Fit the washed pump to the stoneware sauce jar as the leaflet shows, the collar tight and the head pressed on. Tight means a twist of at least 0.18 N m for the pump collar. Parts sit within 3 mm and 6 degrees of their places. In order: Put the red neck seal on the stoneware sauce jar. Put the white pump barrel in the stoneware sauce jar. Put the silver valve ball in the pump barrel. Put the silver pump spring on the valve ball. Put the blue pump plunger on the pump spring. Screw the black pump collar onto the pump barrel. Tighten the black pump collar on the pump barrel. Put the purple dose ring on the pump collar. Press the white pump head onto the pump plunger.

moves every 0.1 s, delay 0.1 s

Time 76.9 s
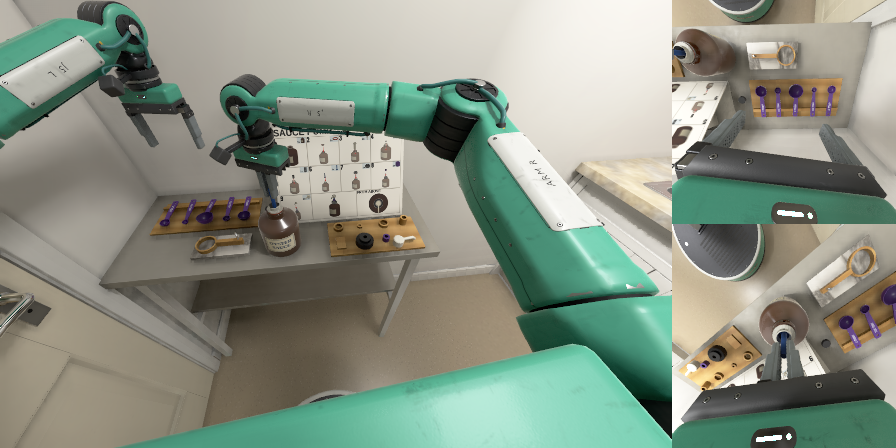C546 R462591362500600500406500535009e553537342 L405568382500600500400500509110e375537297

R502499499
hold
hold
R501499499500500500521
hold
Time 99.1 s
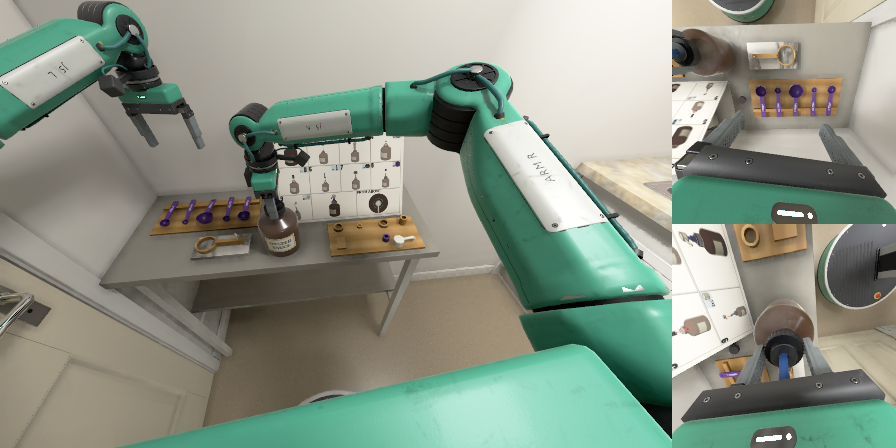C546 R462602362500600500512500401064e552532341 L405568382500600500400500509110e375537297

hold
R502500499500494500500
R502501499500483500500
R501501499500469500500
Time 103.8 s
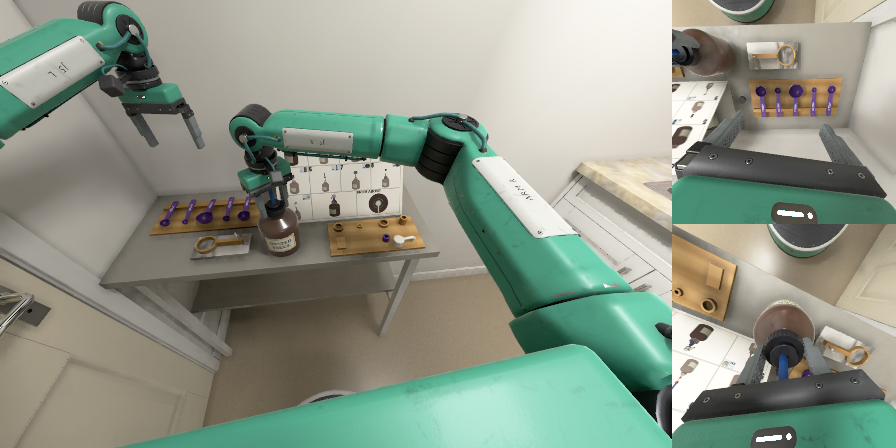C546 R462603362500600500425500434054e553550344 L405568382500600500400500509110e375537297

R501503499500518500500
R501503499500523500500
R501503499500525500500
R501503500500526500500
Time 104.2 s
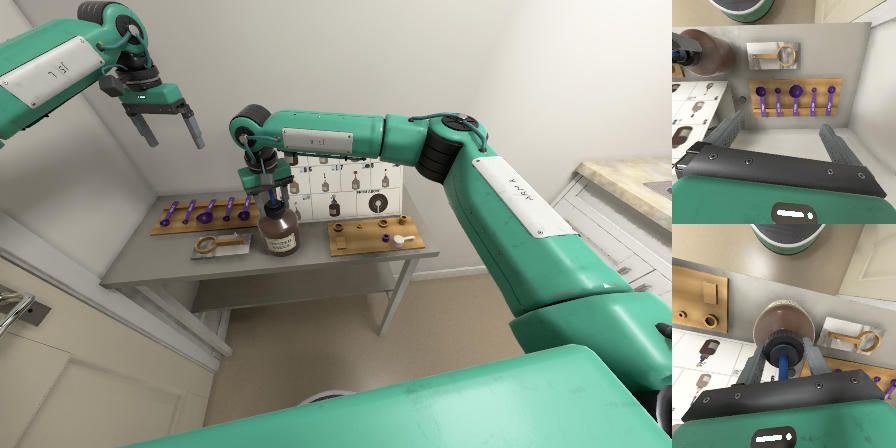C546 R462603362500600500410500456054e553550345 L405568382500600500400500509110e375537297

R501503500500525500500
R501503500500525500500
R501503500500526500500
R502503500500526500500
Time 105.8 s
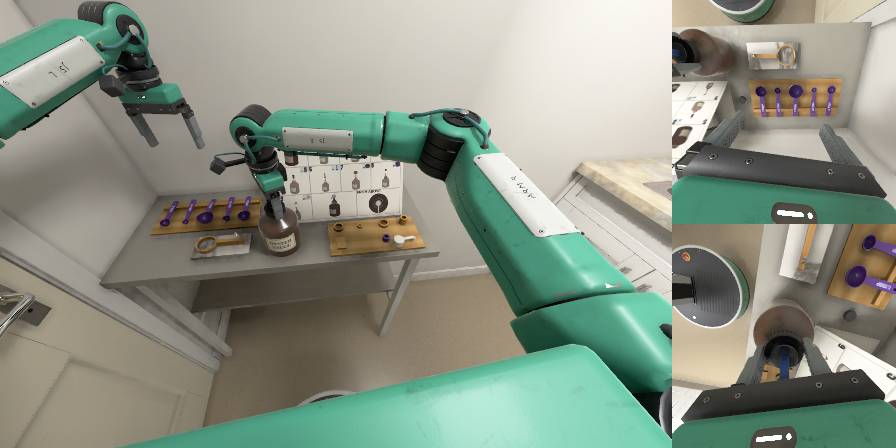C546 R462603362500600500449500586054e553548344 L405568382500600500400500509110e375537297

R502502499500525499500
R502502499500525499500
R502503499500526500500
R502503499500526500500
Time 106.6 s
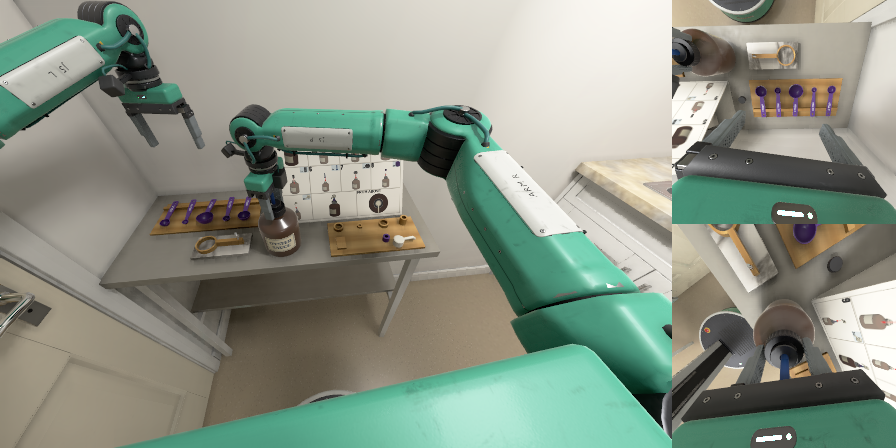C546 R462603362500600500527500596054e553547344 L405568382500600500400500509110e375537297

R502502499500525500500
R502502499500525500500
R502503499500526500500
R502503499500526500500
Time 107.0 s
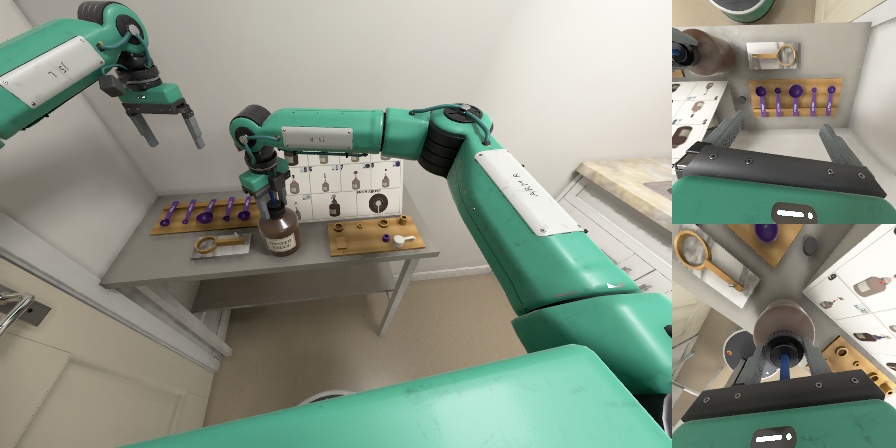C546 R462603362500600500561500579054e553546344 L405568382500600500400500509110e375537297

R502503499500525500500
R502502499500526500500
R502503499500526500500
R502503499500525500500
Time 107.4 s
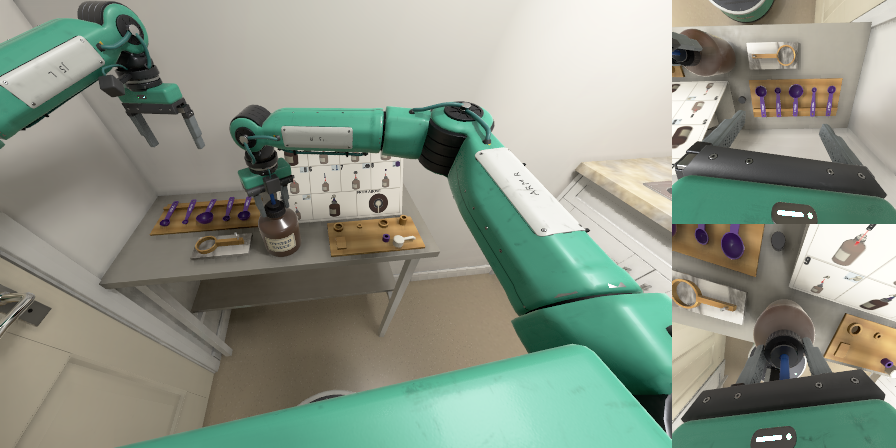C546 R462603362500600500587500550054e553545344 L405568382500600500400500509110e375537297

R502502499500525500500
R502502499500526500500
R502502499500526500500
R502503499500525500500
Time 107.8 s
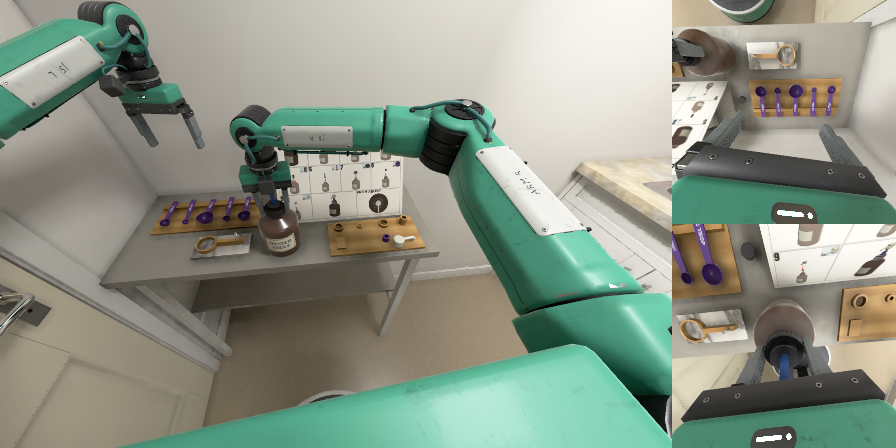C546 R462603362500600500599500514054e553544344 L405568382500600500400500509110e375537297

R502503499500525500500
R502502499500526500500
R502503499500526500500
R502503499500526500500
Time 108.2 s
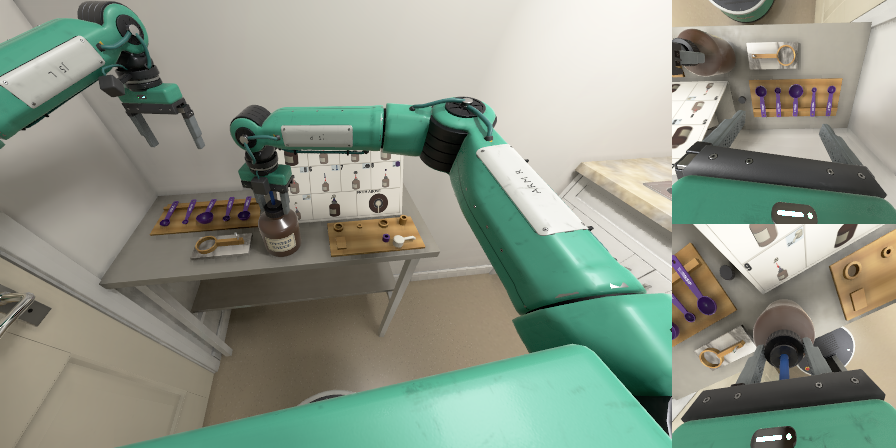C546 R462603362500600500598500481054e553543344 L405568382500600500400500509110e375537297

R502503499500525500500
R502502499500525500500
R502502499500525500500
R501503499500526500500
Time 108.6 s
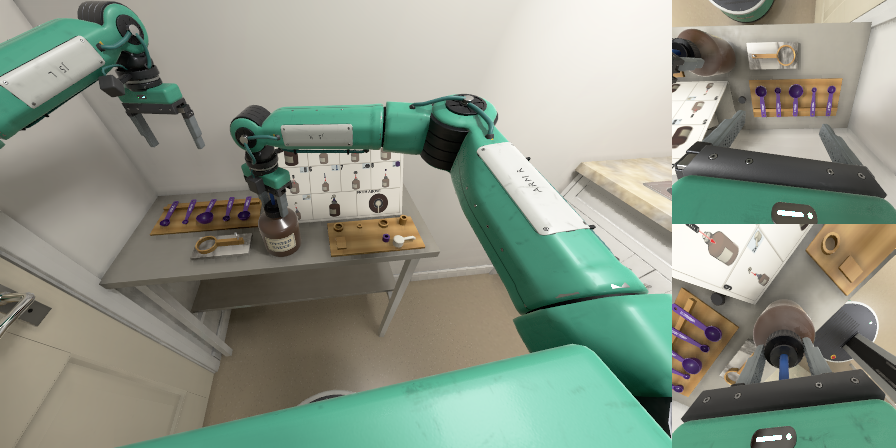C546 R462603362500600500581500442054e553542344 L405568382500600500400500509110e375537297

R501503499500526500500
R501502499500525500500
R502502499500525500500
R502503499500525500500
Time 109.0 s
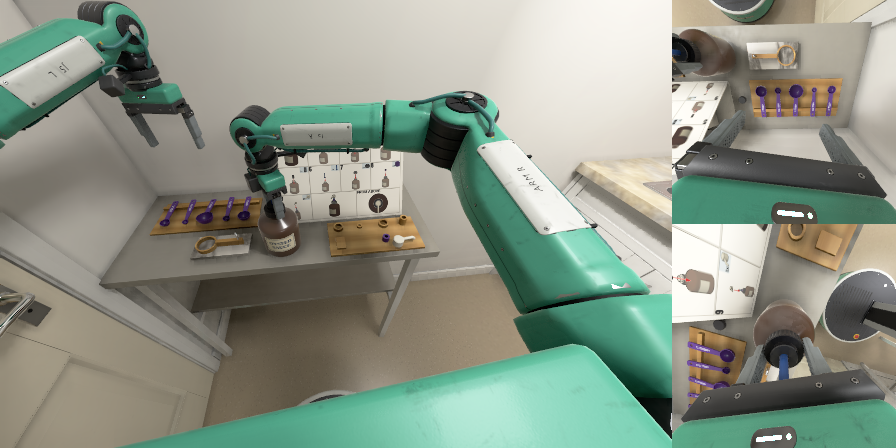C546 R462603362500600500557500418054e553541343 L405568382500600500400500509110e375537297

R501503499500521500500
R501503499500515500500
R501502499500508500500
hold
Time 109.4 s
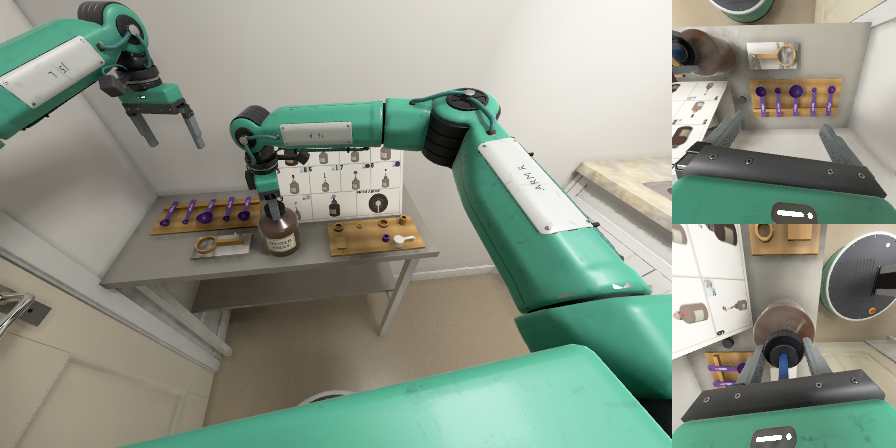C546 R462603362500600500526500403054e553540343 L405568382500600500400500509110e375537297

R501502499500501500500
hold
R501499499500500500514
R501500499500500500510
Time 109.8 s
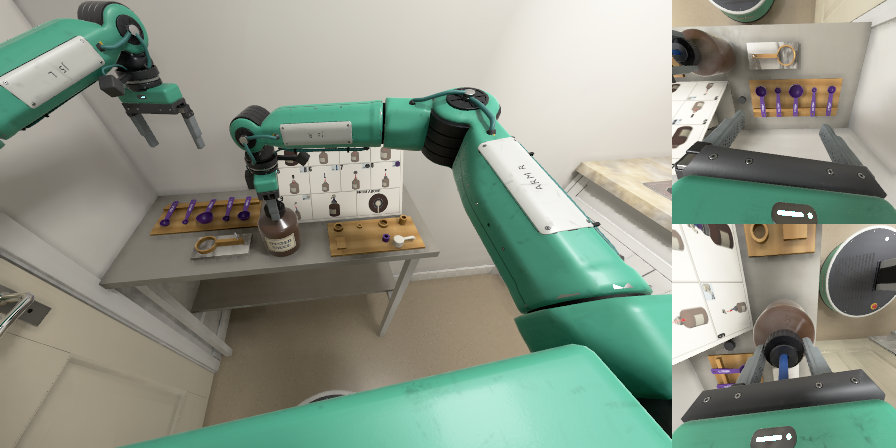C546 R462603362500600500523500403054e553540343 L405568382500600500400500509110e375537297

hold
R502500499
R502499499500498501500
R502499499500489501500
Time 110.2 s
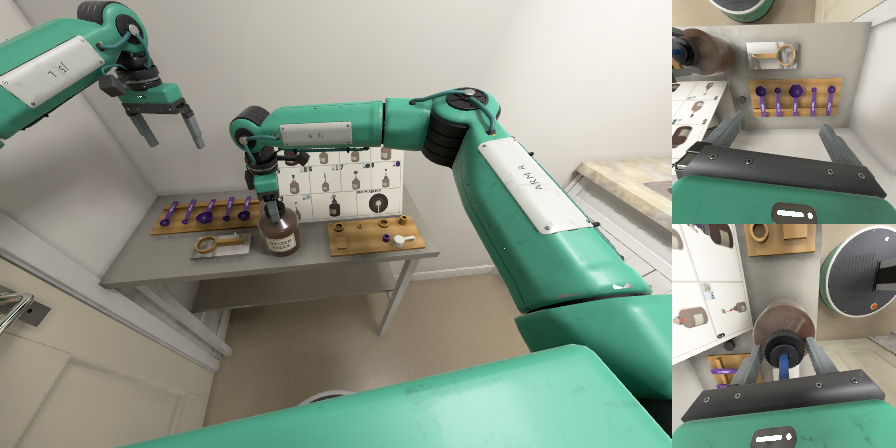C546 R462604362500600500523500403064e553540343 L405568382500600500400500509110e375537297

R501499499500476500500
R501499499500462500500
R501498499500452500500
R501498499500447500500
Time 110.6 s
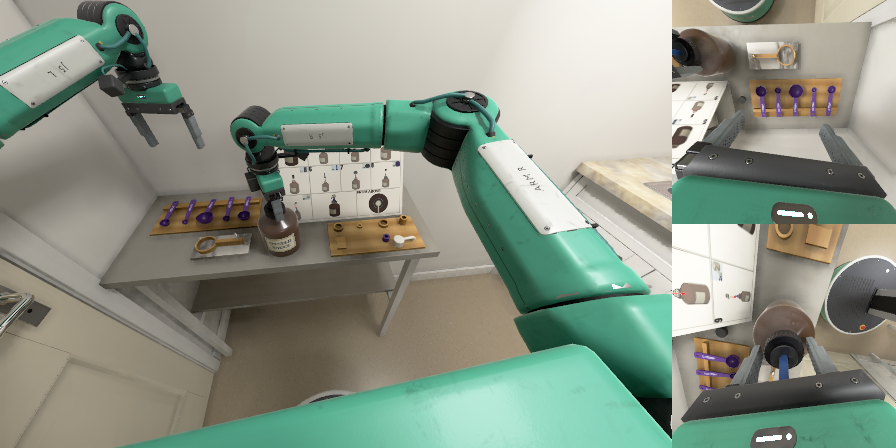C546 R462604362500600500555500416064e553542343 L405568382500600500400500509110e375537297

R501499499500446500500
R501499499500445500500
R501499499500446500500
R501500499500446501500
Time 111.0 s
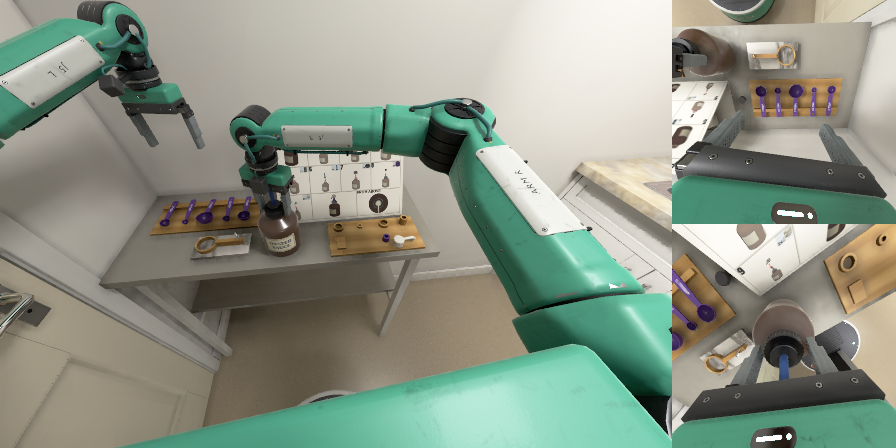C546 R462603362500600499598500482064e553544344 L405568382500600500400500509110e375537297

R501499499500446501500
R501499499501446500500
R501499499501447500500
R501499499500447500500
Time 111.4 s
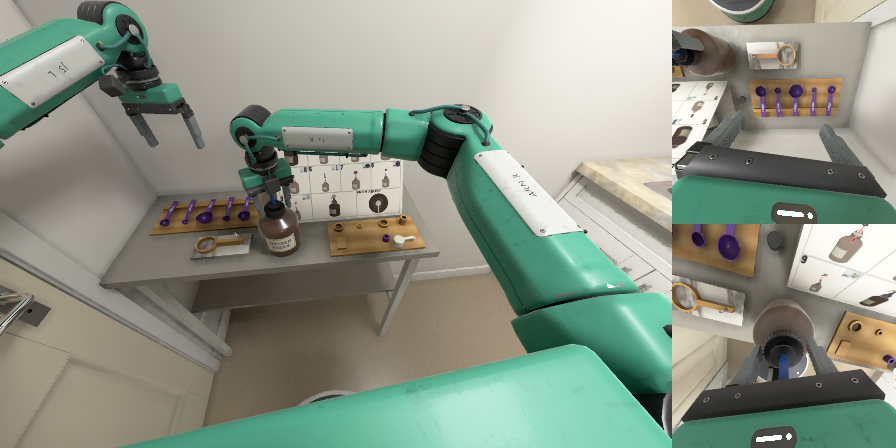C546 R462603362500600500580500560064e553547344 L405568382500600500400500509110e375537297

R501499499500446500500
R501499499500446500500
R501499499500446500500
R501499499500446500500
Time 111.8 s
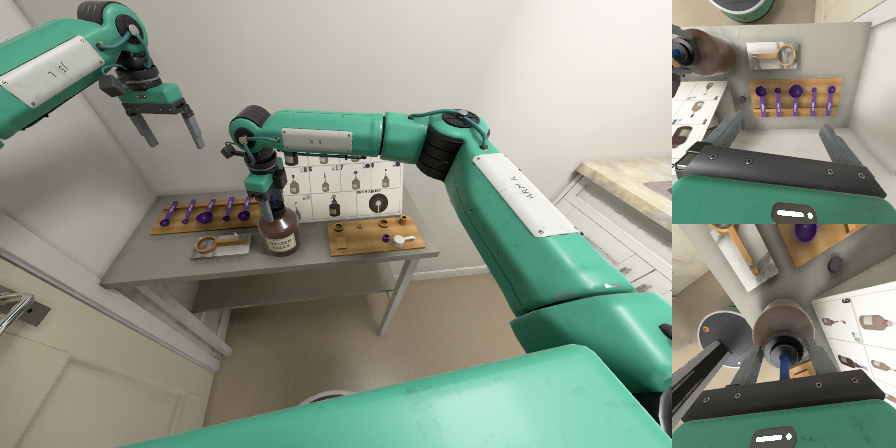C546 R462603362500600500521500598064e553548344 L405568382500600500400500509110e375537297

R501499498500447500500
R502499498500447500500
R502500499499446500500
R501499500499446500500
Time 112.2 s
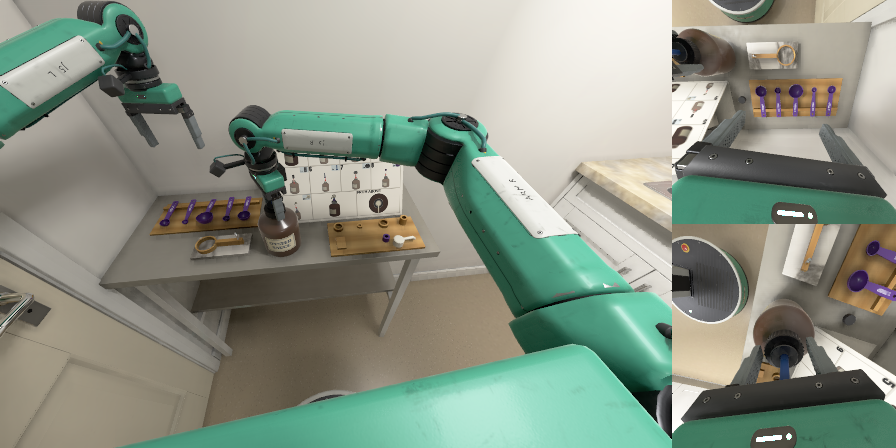C546 R462603362500600501443500582064e553550344 L405568382500600500400500509110e375537297

R501499500500446500500
R501499499500446500500
R501499498500446500500
R501499498500446501500
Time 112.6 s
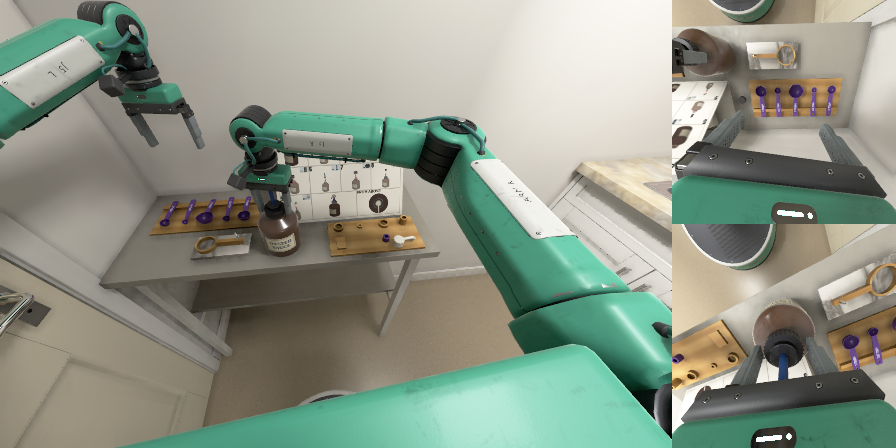C546 R462603362500600500400500504064e553551344 L405568382500600500400500509110e375537297

R502499499500447500500
R502499500500459500500
R502499499500473500500
R502499499500486500500
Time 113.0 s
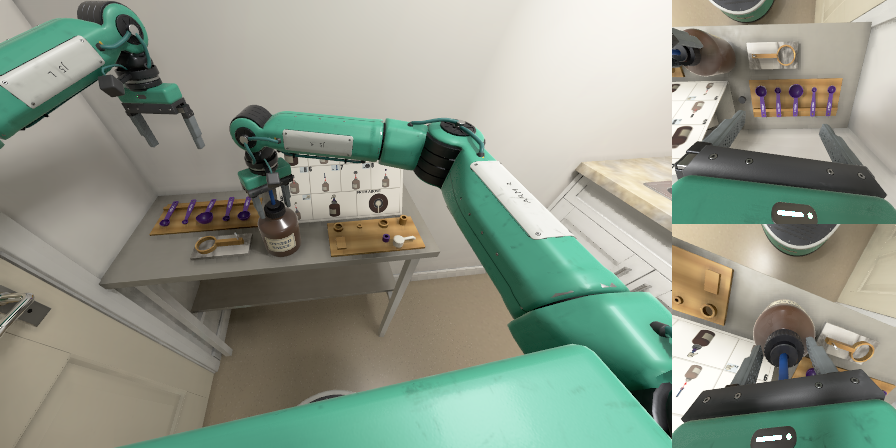C546 R462603362500600500424500435064e553552345 L405568382500600500400500509110e375537297

R501499499
hold
hold
R501499499500501500495
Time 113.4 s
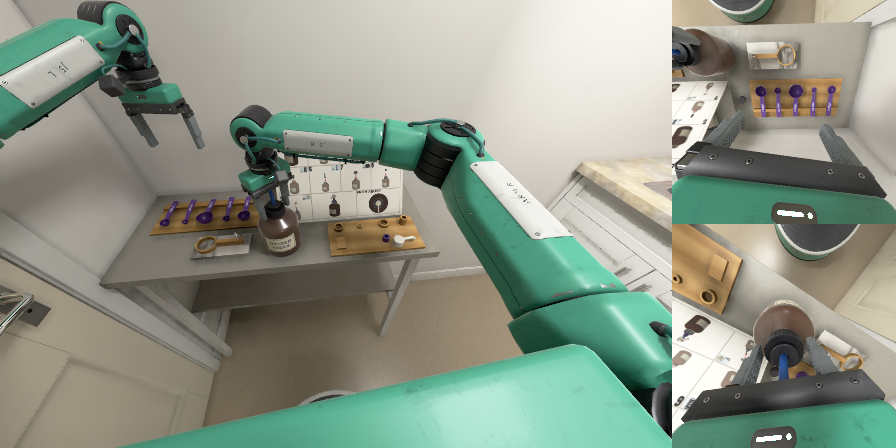C546 R462603362500600500432500426064e553553345 L405568382500600500400500509110e375537297

hold
hold
R502499499
hold
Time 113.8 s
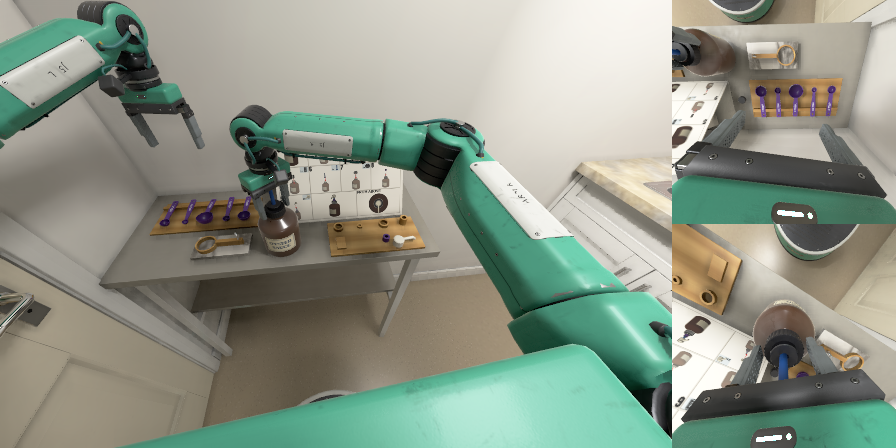C546 R462603362500600500432500427064e553553345 L405568382500600500400500509110e375537297

hold
R501499499500500500495
hold
R501499499501500500495
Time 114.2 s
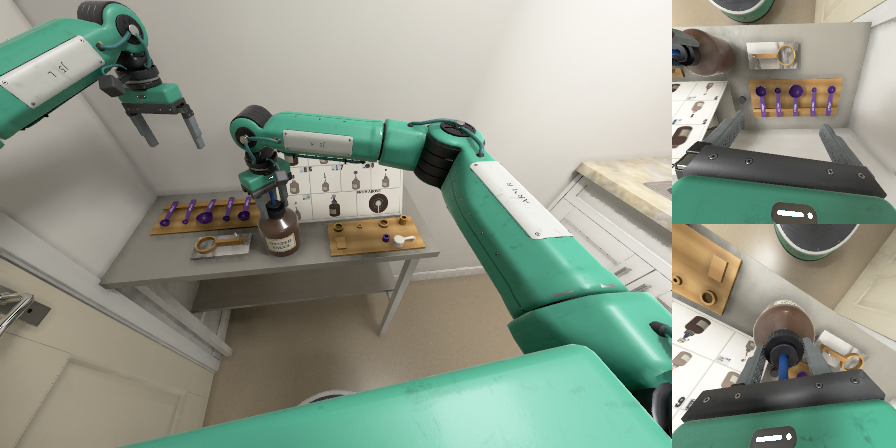C546 R462603362500600500432500427054e553553345 L405568382500600500400500509110e375537297

hold
hold
hold
R502500499500502500500
R502502499500507500500
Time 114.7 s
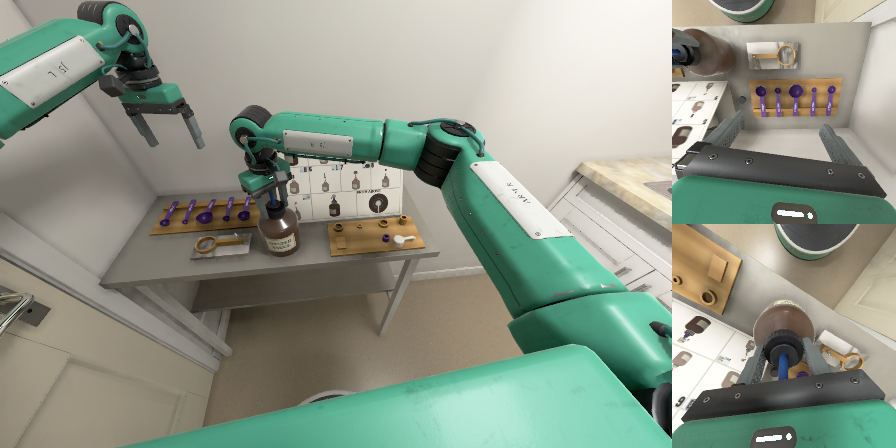C546 R462603362500600500431500427054e553553345 L405568382500600500400500509110e375537297

R501503499500513500500
R501504499500517500500
R501503499500519500500
R501503499500521500500
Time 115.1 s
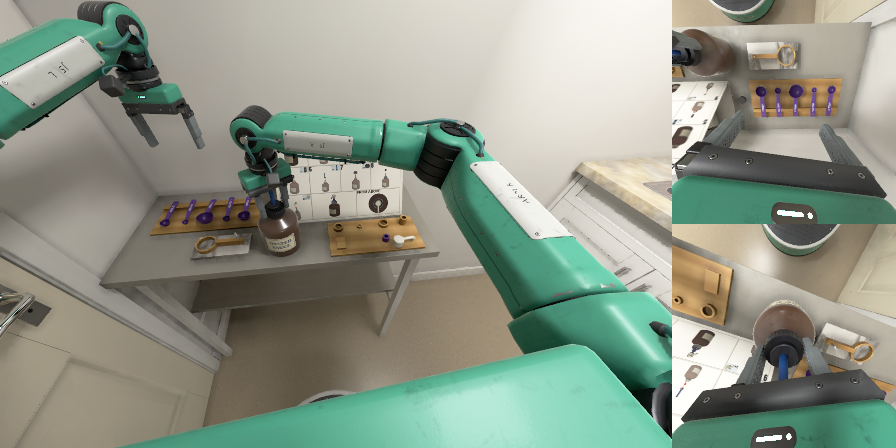C546 R462603362500600500420500440054e553553345 L405568382500600500400500509110e375537297

R501503499500521500500
R501503499500521500500
R501503499500521500500
R501503499500521500500
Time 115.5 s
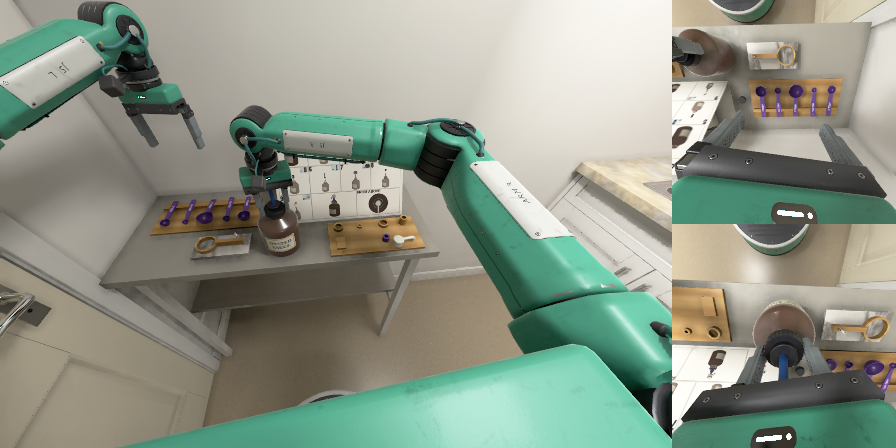C546 R462603362500600500404500471054e553552345 L405568382500600500400500509110e375537297

R501503499500521500500
R501503499500521500500
R501503499500521500500
R501503499500521500500
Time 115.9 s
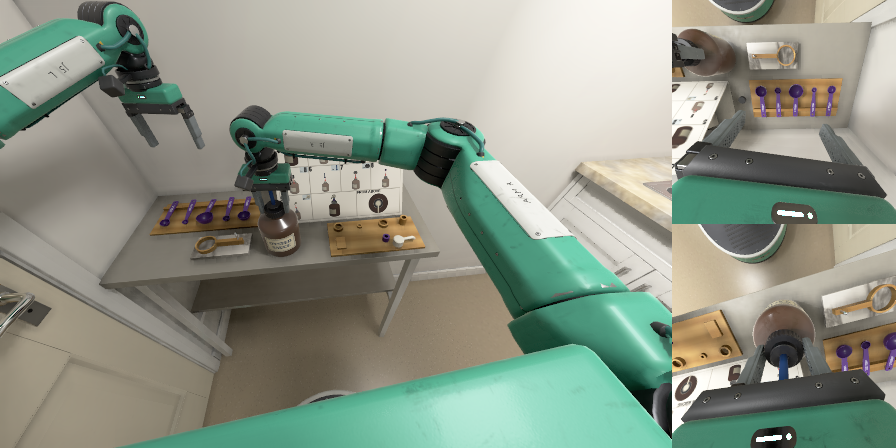C546 R462603362500600500400500498054e553552345 L405568382500600500400500509110e375537297

R501503499500521500500
R501503499500521500500
R501503499500521500500
R501503499500521500500
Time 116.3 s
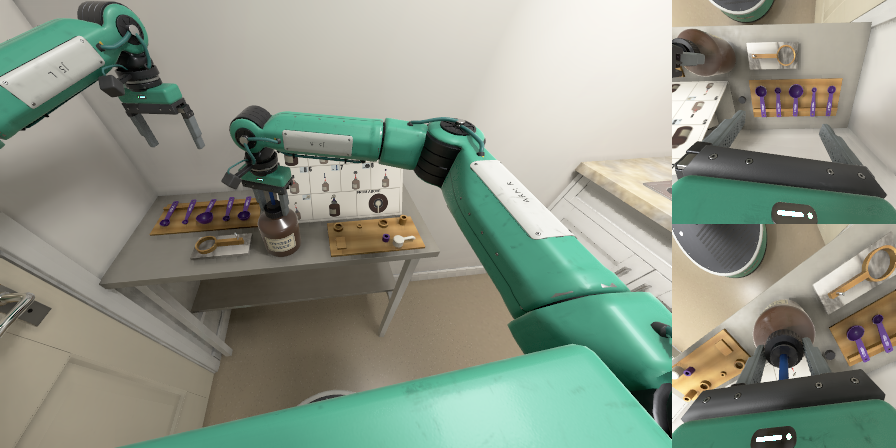C546 R462604362500600500404500529054e553552345 L405568382500600500400500509110e375537297

R501503499500521500500
R501503499500521500500
R501503499500521500500
R501503499500521500500
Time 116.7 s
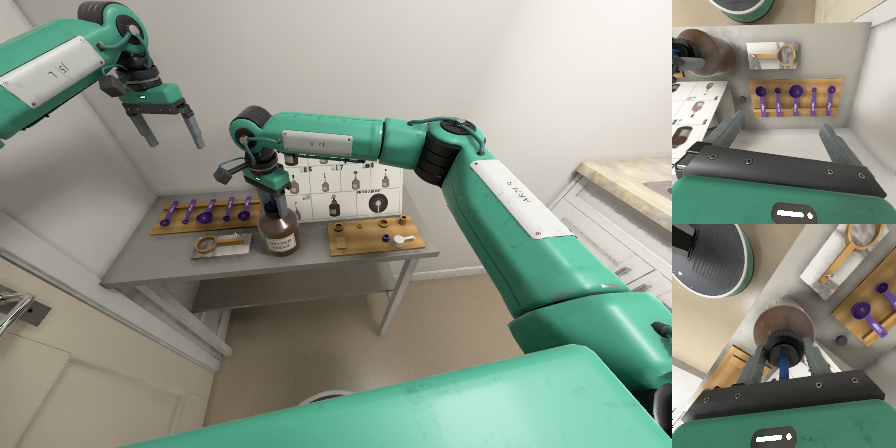C546 R462604362500600500420500560054e553552345 L405568382500600500400500509110e375537297

R501503499500521500500
R501503499500521500500
R501503499500521500500
R501503499500521500500
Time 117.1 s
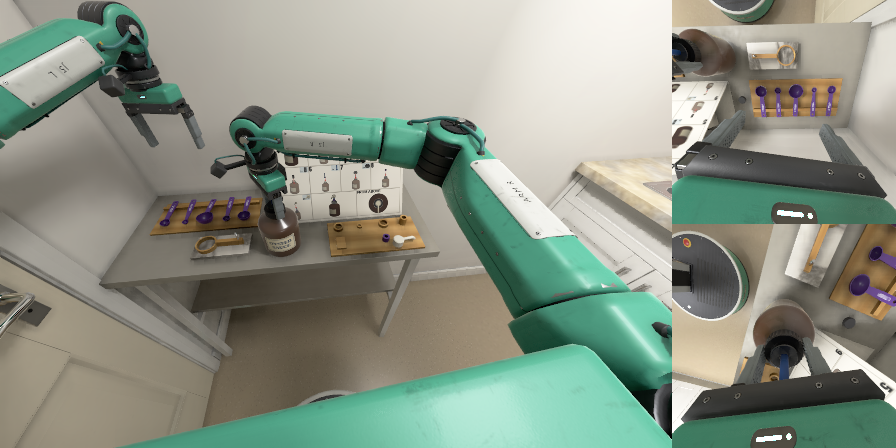C546 R462604362500600500439500580054e553551345 L405568382500600500400500509110e375537297

R501503499500521500500
R501503499500521500500
R501499499500498500500
hold
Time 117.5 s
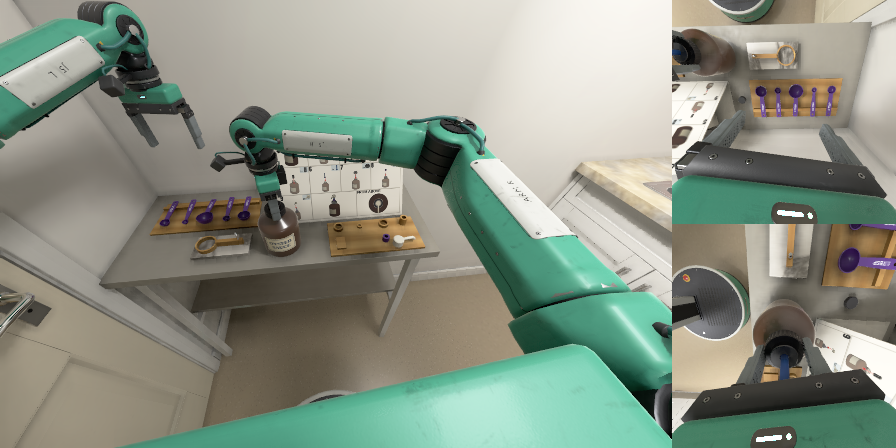C546 R462604362500600500466500594054e553551345 L405568382500600500400500509110e375537297

hold
R501499499
hold
R501499499500500500492
R501501499
R501504499
R501507499
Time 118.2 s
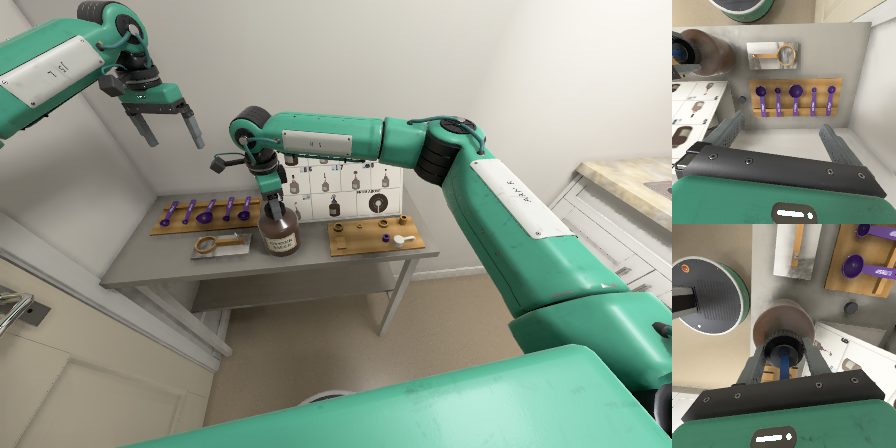C546 R462604362500600500458500591053e553551345 L405568382500600500400500509110e375537297

hold
R501508499500501500500
hold
R501507499500502500500
R501507499500503500500
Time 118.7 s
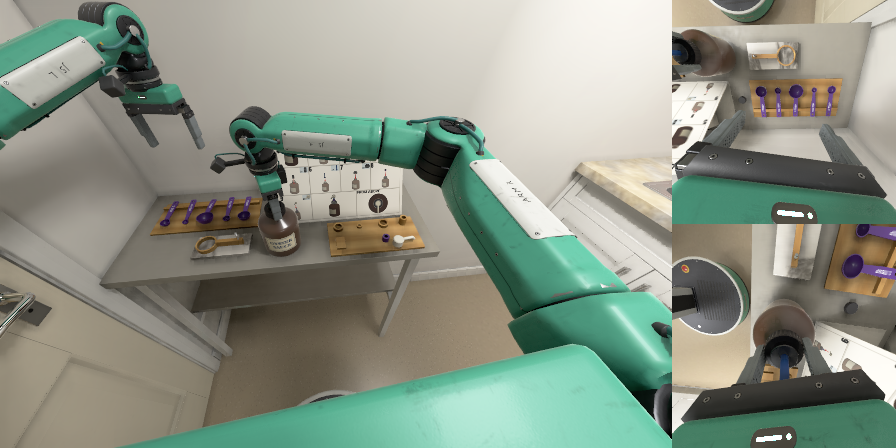C546 R461604363500600500459500591053e553551345 L405568383500600500400500509110e375537297

R501507499500503500500
R501507499500503500500
R501506499500503500500
R501506499500503500500
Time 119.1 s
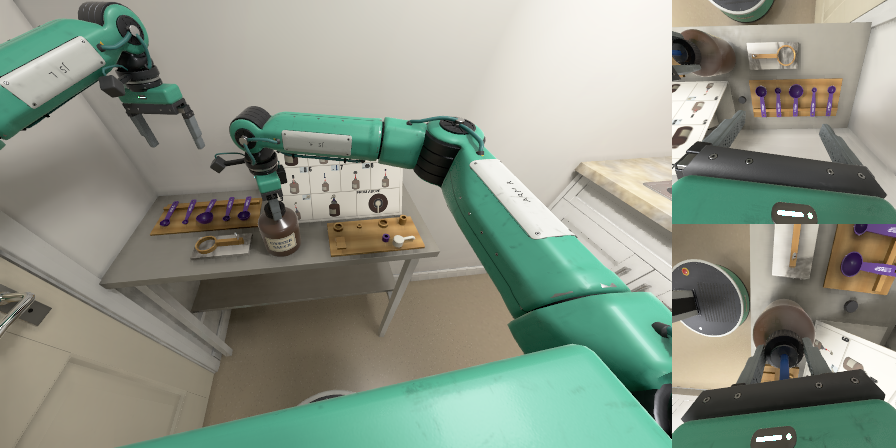C546 R461604363500600500461500592053e553551345 L405568383500600500400500509110e375537297

R501506499500503500500
hold
hold
R501501499500500500500
R501502499500501500514
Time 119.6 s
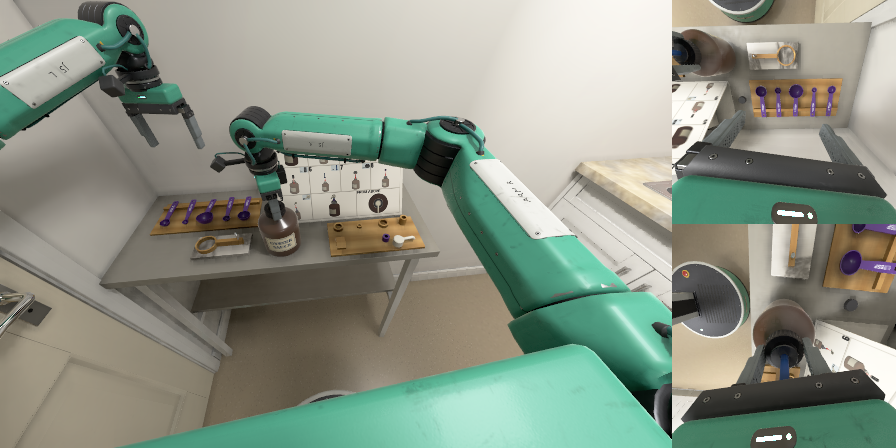C546 R461604363500600500463500593053e553551345 L405568382500600500400500509110e375537297

R501502499500501500513
hold
hold
hold
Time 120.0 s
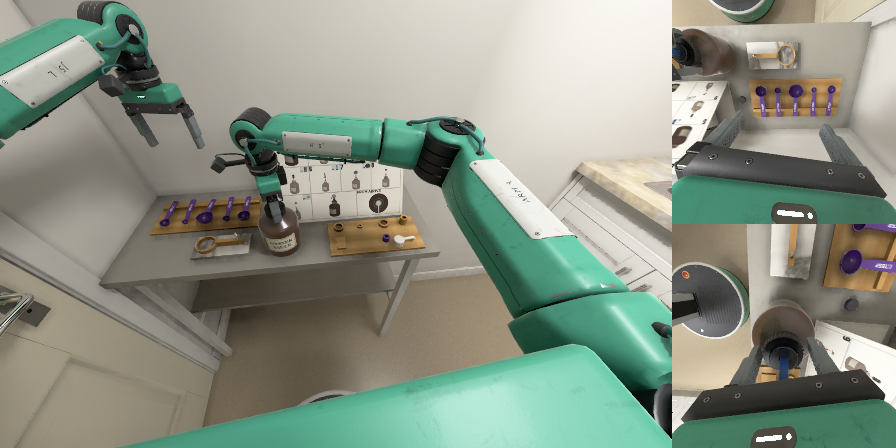C546 R462605362501600500463500593066e553552344 L405568382500600500400500509110e375537297

R502499499
hold
hold
R501492499
R501483498
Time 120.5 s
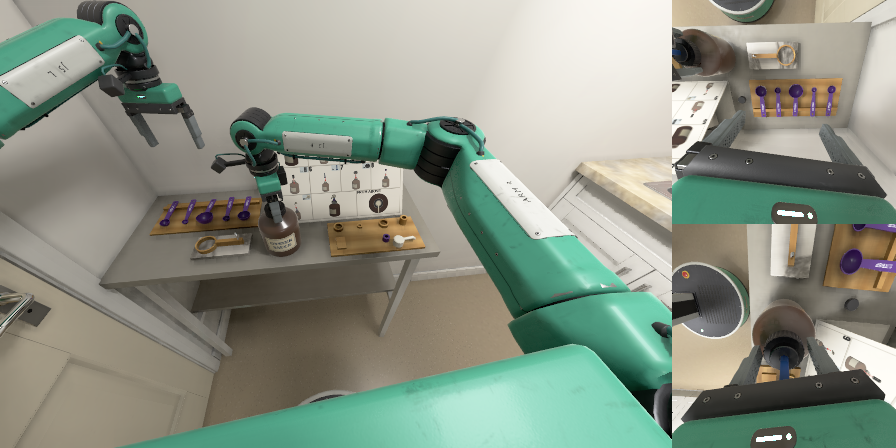C546 R462604362501600500463500593066e553552344 L405568382500600500400500509110e375537297

R501474499
R501467499500501501500
R502461499
R504459498500502500496
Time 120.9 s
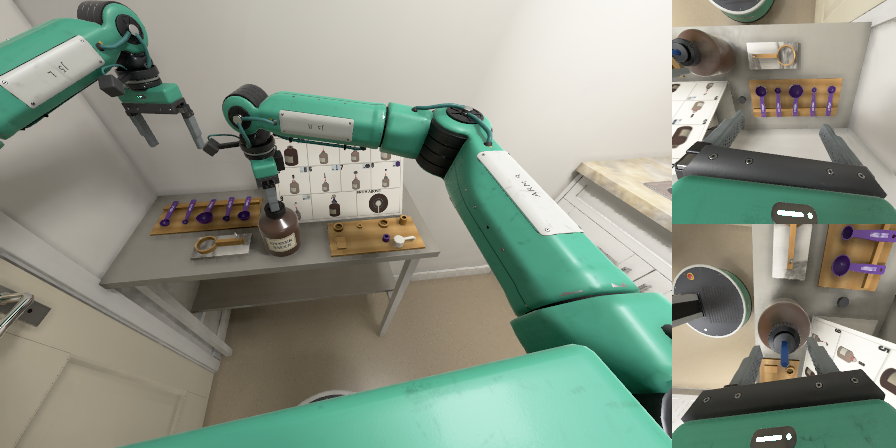C546 R462592362500600500464500593066e553546344 L405568382500600500400500509110e375537297

R512467498500503500500
R522478500500504500494
R534489501500505500500
R542498500500506500494
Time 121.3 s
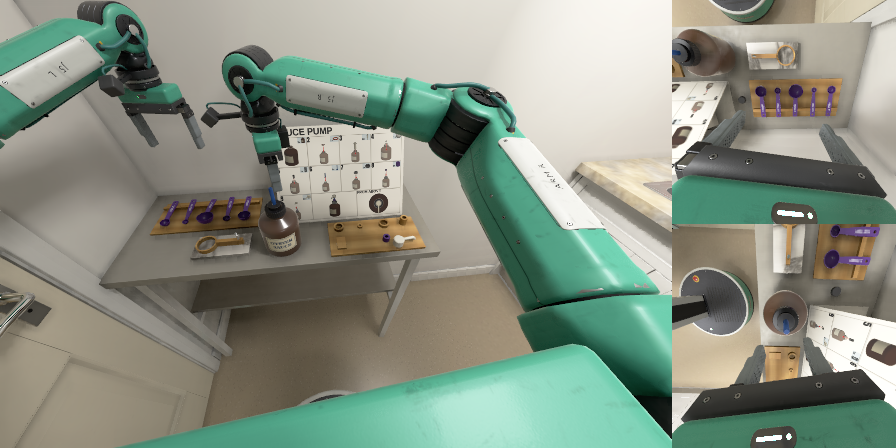C546 R468580362500600500469500595056e557539343 L405568382500600500400500509110e376537297

R545502500500507500500
R544504500500507500500
R541509499499507500500
R540515499499507499495
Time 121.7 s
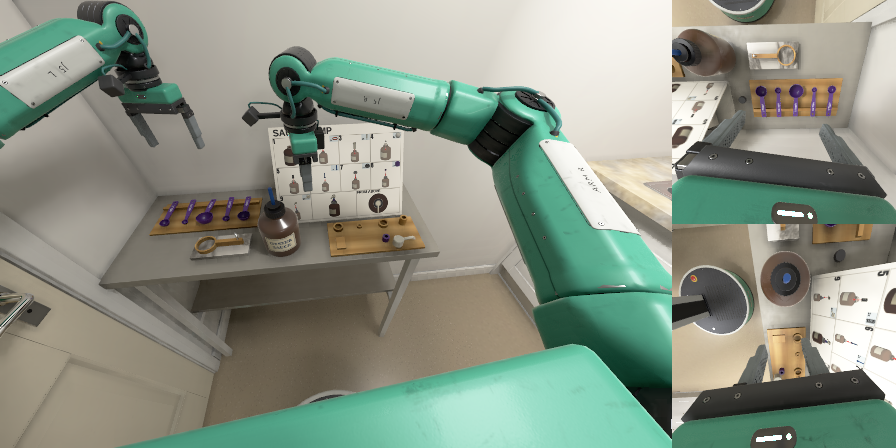C546 R485581362499600501478499597050e575541343 L405568382500600500400500509110e375537297

R540520499500506499500
R538521499500506500500
R538521499500506500500
R538521499500506500496
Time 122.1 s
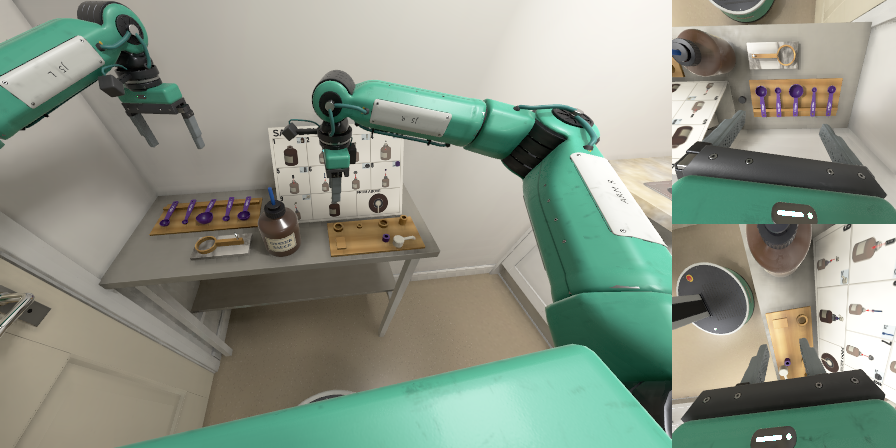C546 R503590362500600500489500599045e591546340 L405568382500600500400500509110e375537297

R538522499500506500500
R538522499500506500500e531509487
R537520499500506500500
R537519499500506500496
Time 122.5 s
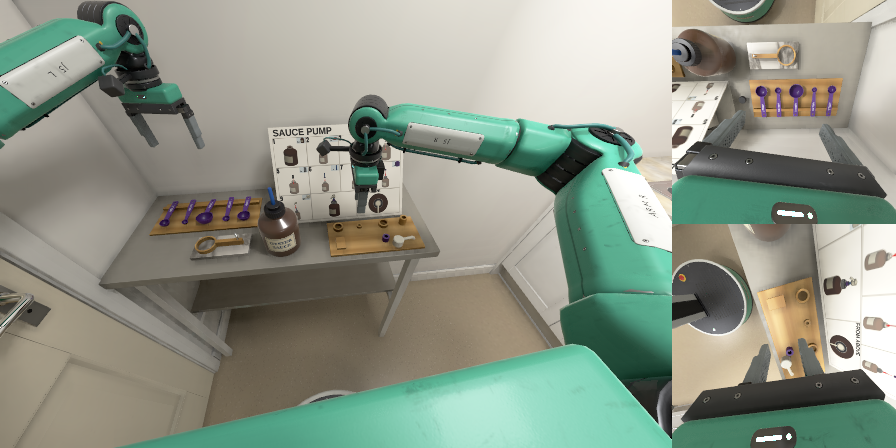C546 R518599362500600500496500600041e607551335 L405568382500600500400500509110e375537297

R537520499499506499500
R536521499500506500500
R529526498500504500500
R521530499500503500500
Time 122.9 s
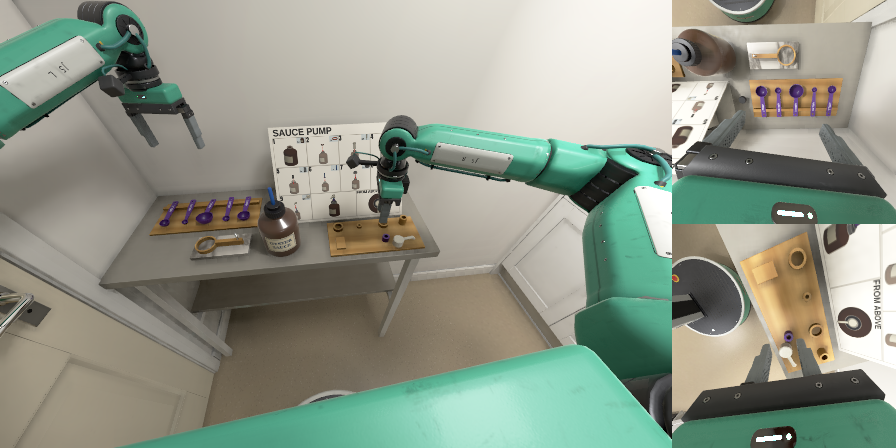C546 R536610362499600500507500600037e620556327 L405568382500600500400500509110e375537297

R512533500
R507533501
R503526500
R502517499
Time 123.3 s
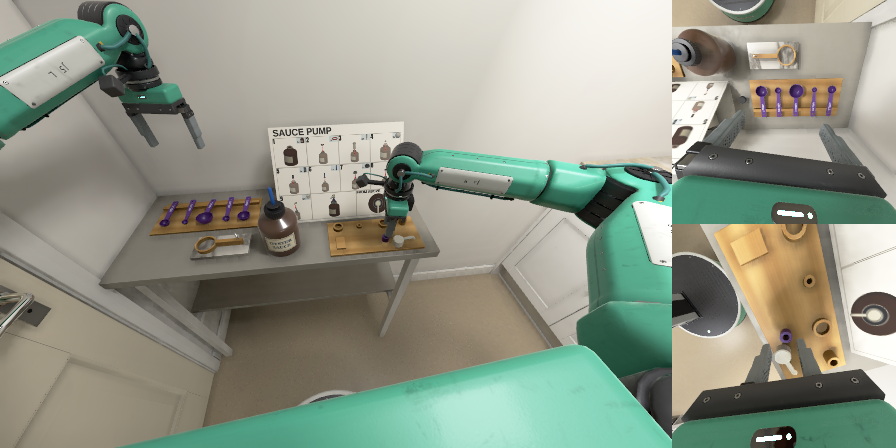C546 R540622363499600500508500600037e625562323 L405568382500600500400500509110e375537297

R501508499
R500502499
hold
hold
hold
